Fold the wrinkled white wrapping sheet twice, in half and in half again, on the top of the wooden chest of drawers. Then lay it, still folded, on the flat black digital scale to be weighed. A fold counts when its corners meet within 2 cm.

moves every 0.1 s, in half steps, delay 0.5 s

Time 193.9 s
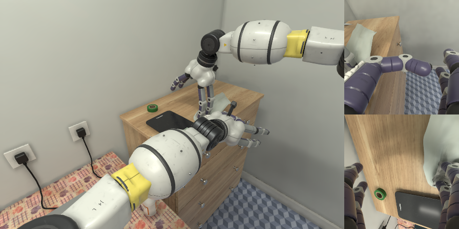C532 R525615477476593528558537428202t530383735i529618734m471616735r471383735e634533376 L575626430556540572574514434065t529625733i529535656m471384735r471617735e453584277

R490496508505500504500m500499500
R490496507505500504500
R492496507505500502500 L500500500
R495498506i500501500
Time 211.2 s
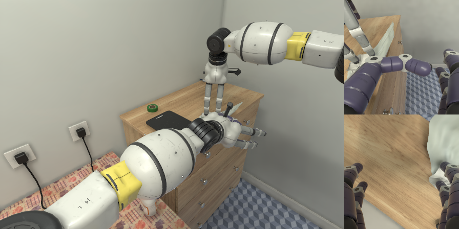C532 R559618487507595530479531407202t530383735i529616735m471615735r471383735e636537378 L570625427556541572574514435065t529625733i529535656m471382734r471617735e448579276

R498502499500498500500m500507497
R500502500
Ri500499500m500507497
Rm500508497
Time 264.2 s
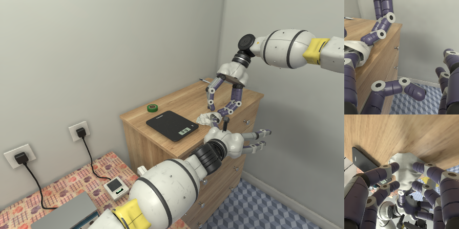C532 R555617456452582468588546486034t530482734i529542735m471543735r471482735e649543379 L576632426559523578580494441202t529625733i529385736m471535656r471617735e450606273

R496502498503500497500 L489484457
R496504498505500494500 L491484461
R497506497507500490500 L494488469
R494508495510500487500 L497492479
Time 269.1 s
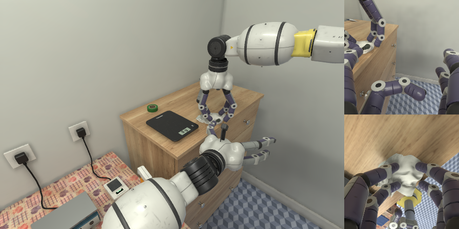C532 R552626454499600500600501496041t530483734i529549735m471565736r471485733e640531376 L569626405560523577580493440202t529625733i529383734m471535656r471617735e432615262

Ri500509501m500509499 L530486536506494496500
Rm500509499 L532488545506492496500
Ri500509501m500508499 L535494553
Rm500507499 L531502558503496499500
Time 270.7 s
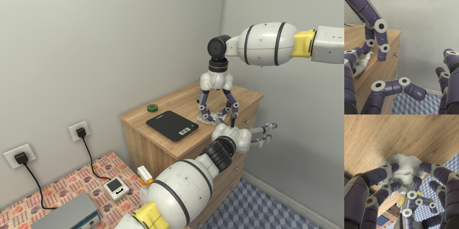C532 R552626454499600500600501496053t530483734i529561734m471595735r471486733e640531376 L584630433557517580582494443202t529625733i529383734m471535656r471617735e461614274

Ri500509500
Ri500509500
Ri500509500
Ri500509500
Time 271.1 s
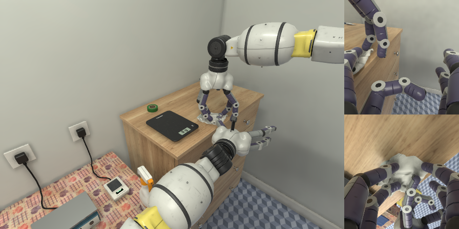C532 R552626454499600500600501496057t530483734i529565734m471595735r471486733e640531376 L584632433556517581582495444202t529625733i529382734m471535656r471617735e462617274

Ri500509500
Ri500509500
Ri500509500
Ri500509500
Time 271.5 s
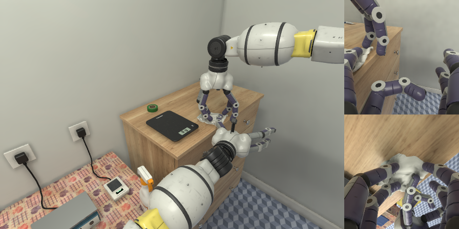C532 R552626454499600501600501496060t530483734i529569734m471595735r471486733e640531376 L585634433556517581583496444202t529625733i529383734m471535656r471617735e463618273

Ri500509500
hold
Ri500509500
hold
hold
Ri500509500
hold
hold
hold
hold
hold
Ri500509499
Ri500509499
Ri500501501
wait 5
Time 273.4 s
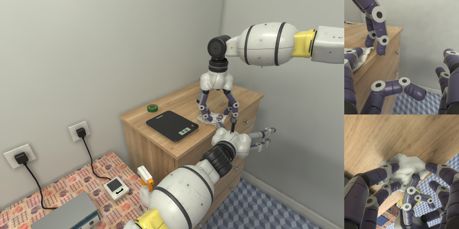C532 R552626454499600500600501496067t530483734i529575734m471595735r471486733e640531376 L585634433556517581583495444202t529625733i529383734m471535656r471617735e463619273

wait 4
L497488497495506498500
L499474493491512500500e470398522
L512478492489514504500
L522490495490514507500
L514506498
L503516499495504502500
L498522499
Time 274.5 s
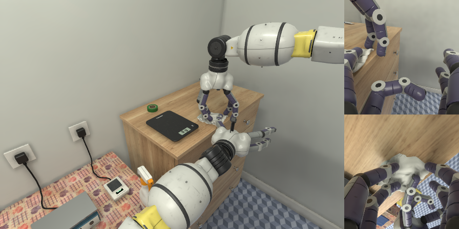C532 R552626454499600500600501496066t530483734i529574734m471595735r471486733e640531376 L584633432558518579581495442202t529625733i529383734m471535656r471617735e461616274

L498520499
L500514500
L500506500
L500492500
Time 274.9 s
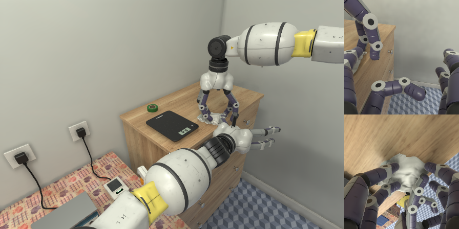C532 R552626454499600500600501496066t530483734i529574734m471595735r471485733e640531376 L588632431563523574577494436202t529625733i529383734m471535656r471617735e461596278

L498480495
L487480474
L478488457
L481504469
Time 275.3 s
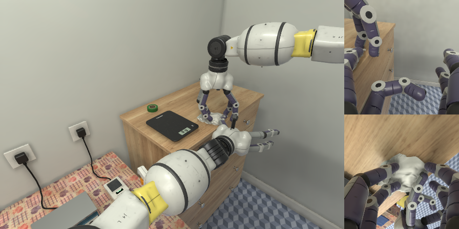C532 R552626454499600500600501496065t530483734i529574734m471595735r471486733e640531376 L588634431563524574577495436202t529625733i529384735m471535656r471617735e461595279

L495518491
L504522500
L501518498
L498514499
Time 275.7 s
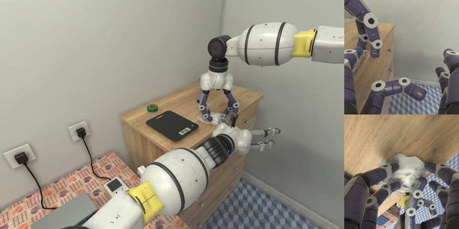C532 R552626454499600500600501496065t530483734i529574734m471595735r471485733e640531376 L586631427563525574577494436202t529625733i529384735m471535656r471617735e458594278

L500508500
L500494500
L496482498
L486480483
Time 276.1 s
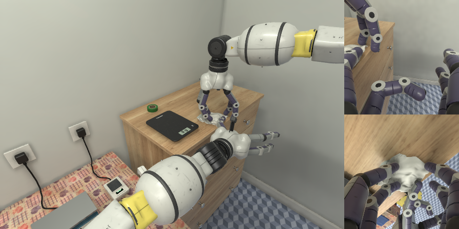C532 R552626454499600500600501496065t530483734i529574734m471595735r471485733e640531376 L585633425563524574577494436202t529625733i529383734m471535656r471617735e453600275

L476488465
L481504474
L495518491
L504522502
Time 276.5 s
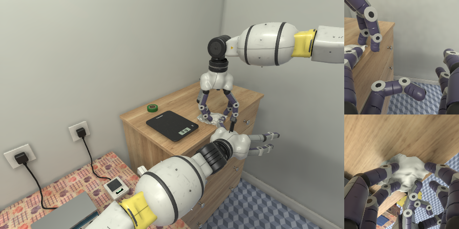C532 R552626454499600500600501496065t530483734i529574734m471595735r471485733e640531376 L584633425563524574577494436202t529625733i529383734m471535656r471617735e453601275

L500520500
hold
hold
L499506502
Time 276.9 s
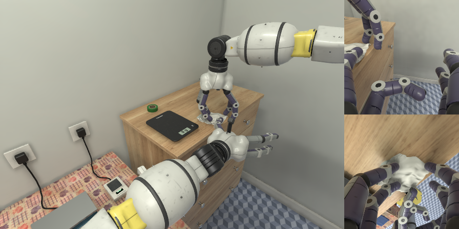C532 R552626454499600500600501496066t530483734i529574734m471595735r471485733e640531376 L581632419563525574577493436202t529625733i529383734m471535656r471617735e447603272

hold
hold
L499484497
R500502500 L500466491
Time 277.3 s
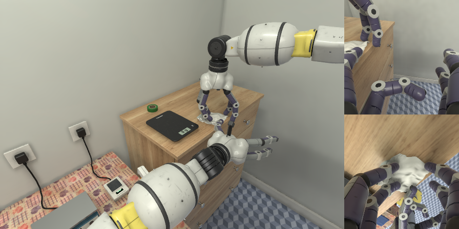C532 R552626454499600500600501496065t530483734i529574734m471595735r471485733e640531376 L581634419563524574576495436202t529625733i529382734m471535656r471617735e447606272

R500490500 L500458471
R501476498499502502500 L499460449
R504456495501506507500 L493466429
R510444493500510513500r500499500 L485470416
R514450493502512519500 L477474419
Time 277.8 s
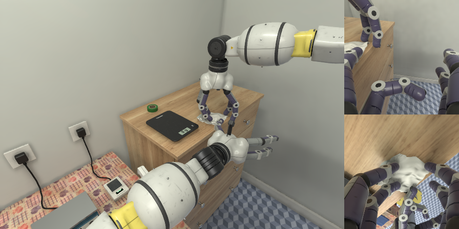C532 R552626454499600500600501496065t530483734i529574734m471595735r471485733e640531376 L581632419563524574577494436202t529625733i529382734m471535656r471617735e447605272

R513464495503512521500 L469476433501502498500
R513472495503512523500e583506492 L461476441e441496466
R513474495502512525500 L457474441
R513478495503512523500 L452474441
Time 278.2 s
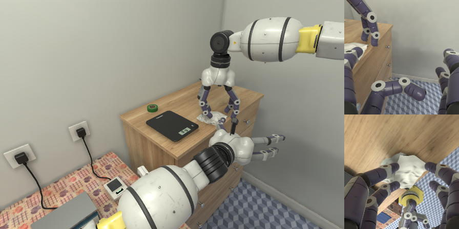C532 R552620453496600501600504493066t530482734i529575734m471595735r471483735e642529375 L579624406563525574577494437202t529625733i529383734m471535656r471617735e439608268

R513482495503512523500 L447474443
R514488493503510523500 L444476444e432470456
R516492494503510523500 L441478447
R512494497500508520500 L449482457
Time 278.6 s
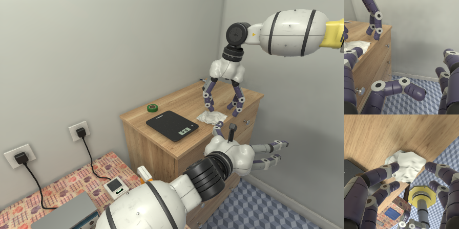C532 R554611452481598505597520484067t530482734i529575734m471596735r471482734e658526372 L572618391562524574577494437202t529625733i529383734m471535656r471617735e427613260

R508498497500506513500 L461490469
L480496486
hold
R499500502499500502500
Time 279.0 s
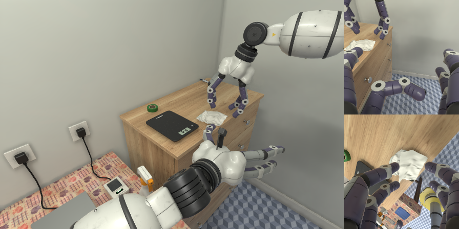C532 R557608451466593511590536476067t530482734i529575734m471596735r471482734e676528369 L560612378563524574577494437202t529625733i529383734m471535656r471617735e413612250

hold
hold
hold
R500500500
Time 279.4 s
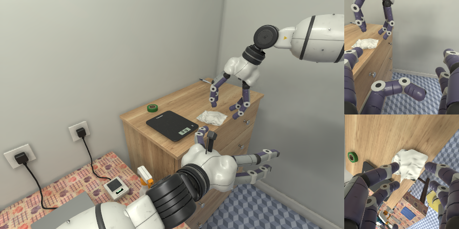C532 R558607451459590514586544473067t530482734i529575734m471596735r471482734e685531367 L553610373563524574577493436202t529625733i529383734m471535656r471617735e405609243

R505502498499502502500
R513502495502506505500
R521504492507510510500
R527508488507514514500
R527514488507516519500
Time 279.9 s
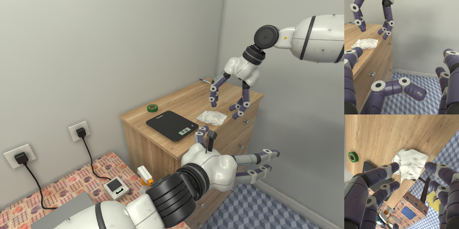C532 R557607451458590513586544473067t530482734i529575734m471596735r471482734e685532367 L553610373563524573577493436202t529625733i529383734m471535656r471617735e405608243

R525520489507516519500
R518522490507516519500
R512526492507516519500
R510530493509514519500e553546480
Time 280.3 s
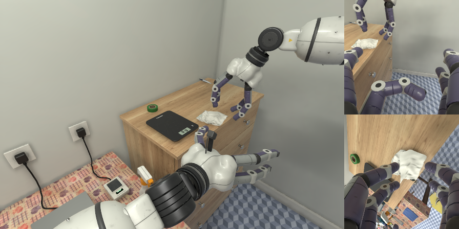C532 R560608450456588517583548470067t530482734i529575734m471596735r471482734e691533365 L553610373564524573577493436202t529625733i529383734m471535656r471617735e404608243

R506536496508514517500
R501546498509516515500
R493560501509514515500
R492562503506510511500e508530502
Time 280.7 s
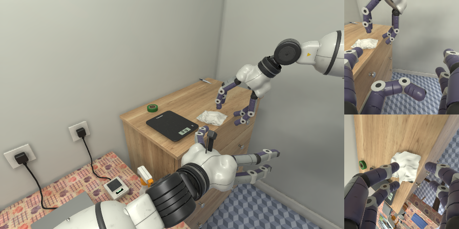C532 R565611449448580529571560463067t530482734i529575734m471596735r471482734e707540359 L553610373563524573577493436202t529625733i529383734m471535656r471617735e404608243

R497548503
R497530501
R500518500
R500514500
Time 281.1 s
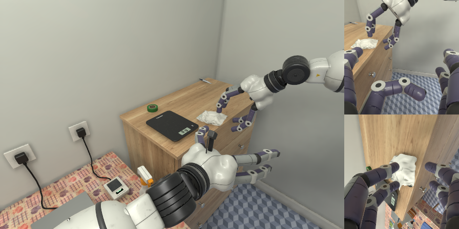C532 R566618449443571541559570460067t530482734i529575734m471596735r471482734e715547355 L553610373563524573577493436202t529625733i529383734m471535656r471617735e405607243

R502510501
R500506500
R500504500
hold
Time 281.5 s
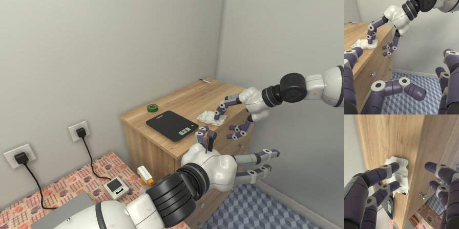C532 R564629449441567545553574459067t530482734i529575734m471596735r471482734e716551356 L553610373563524573577493436202t529625733i529383734m471535656r471617735e405608243

hold
hold
R500504500
R500506500
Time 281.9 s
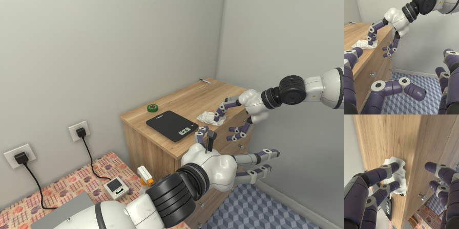C532 R564631449441567545553574459067t530482734i529575734m471596735r471481735e716552356 L553610373563524573577493436202t529625733i529383734m471535656r471617735e405608243

R502504496502502501500
R505504494504504502500
R509506491505506504500
R509506489506506507500
R510506487506506507500
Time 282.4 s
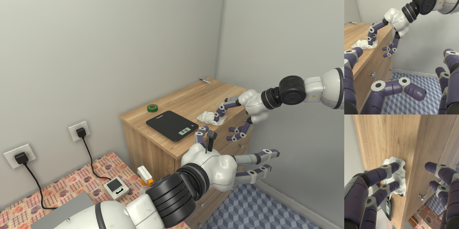C532 R564631449441567545553574459067t530482734i529575734m471596735r471481735e716552356 L553610373563524573577493436202t529625733i529383734m471535656r471617735e405608243

R510506487506506507500
R506504492
R502502496
hold
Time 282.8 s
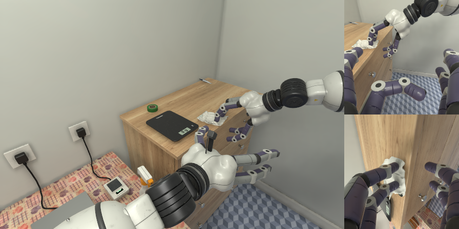C532 R565631448441565548551576460068t530482735i529575734m471596735r471481735e718554355 L553610373563524573577493436202t529625733i529383734m471535656r471617735e405608243

hold
R505504494501502503500
R509504489505506504500
R511504485506506507500e520516485
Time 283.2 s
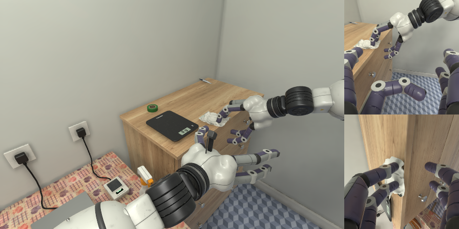C532 R567632446440560553545580461068t530481735i529575734m471596735r471480735e722559352 L553610373563524573577493436202t529625733i529383734m471535656r471617735e404608243

R510506487506506507500
R510506487506506507500
R508504486506506507500
R508504488504506506500
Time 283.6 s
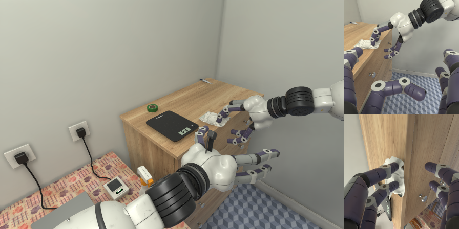C532 R567632446440559554545580461068t530481735i529575734m471596735r471480735e723559352 L553610373563524573577493436202t529625733i529383734m471535656r471617735e405608243

R504502491503504503500e510504493 L500500500
hold
R501500498
hold
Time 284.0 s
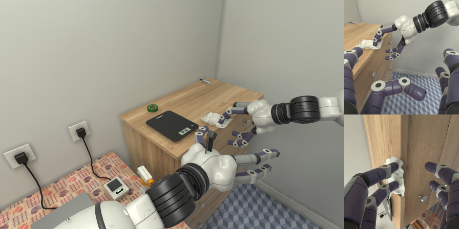C532 R569632443440554559539584463068t530481735i529575734m471596735r471480735e727564349 L553610373563524573577493436202t529625733i529383734m471535656r471617735e404608243

hold
R500502500
Ri500491500m500491501
hold
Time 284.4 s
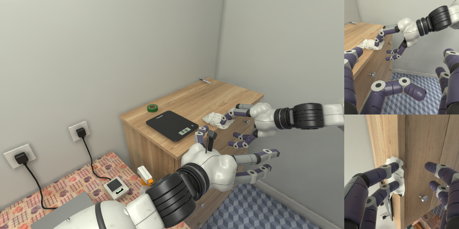C532 R571632441440550563535586464068t530482735i529575734m471596735r471481735e729566348 L553610373563524573577493436202t529625733i529383734m471535656r471617735e405608243

Ri500491500m500491501
Ri500491500m500491501
Ri500491500m500491501
Ri500491499m500491501
Ri500491499m500491501
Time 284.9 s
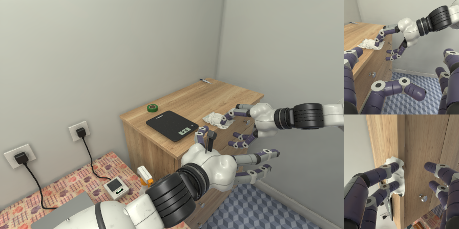C532 R571632441440550562535586464064t530481735i529571734m471592735r471481735e729566347 L553610373563524573577493436202t529625733i529383734m471535656r471617735e405608243

Ri500491499m500491500
Ri500491499m500491500
Ri500491499m500491500
Ri500491499m500491500
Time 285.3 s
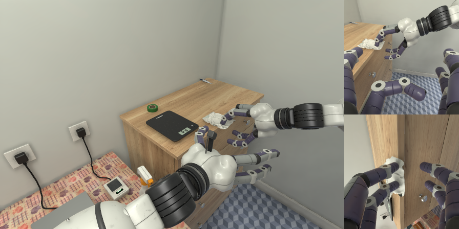C532 R571632441440550562535586464053t530481735i529560734m471581736r471481735e729566347 L553610373563524573577493436202t529625733i529383734m471535656r471617735e405608243

Ri500491498m500491500
Ri500491498m500491500
Ri500491498m500491499
Ri500491498m500491499
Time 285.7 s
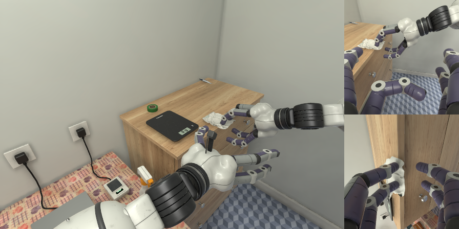C532 R571632441440550562535586464042t530481735i529549733m471570736r471481735e729566347 L553610373563524573577493436202t529625733i529383734m471535656r471617735e404608243

Ri500491498m500491499
Ri500492498m500491499
Ri500492498m500491499
Ri500492498m500491499
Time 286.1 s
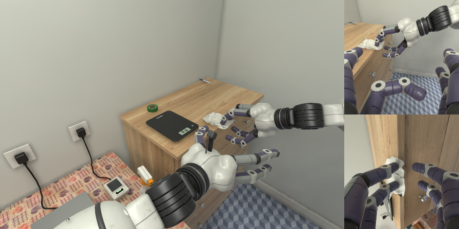C532 R571632441440550562535586464032t530481735i529539731m471560737r471481735e729566347 L553610373563524573577493436202t529625733i529383734m471535656r471617735e404608243

Ri500493498m500491498
Ri500493498m500491498
Ri500493498m500491498
Ri500494499m500491498
